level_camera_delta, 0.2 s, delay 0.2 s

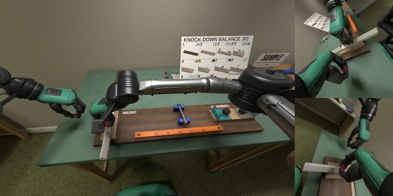R -148 357 213, 0 100 0, -95 0 32, 9, tips 15 35 124, 24 58 125, 6 59 125, -11 42 56, -22 42 51. L -290 359 252, 1 100 0, -94 0 -35, 9, tips 15 -35 124, 24 -57 125, 7 -60 125, -10 -43 56, -22 -42 51. Base. Head -5 38. Camera 438, 1 72 70, 100 -1 0

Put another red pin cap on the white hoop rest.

R500503499500500500491t502511497i499493498m500495498r500500500l501499500 L500500500500500500491t501490497i498505498m499505498r500500500l500500500 B500500500
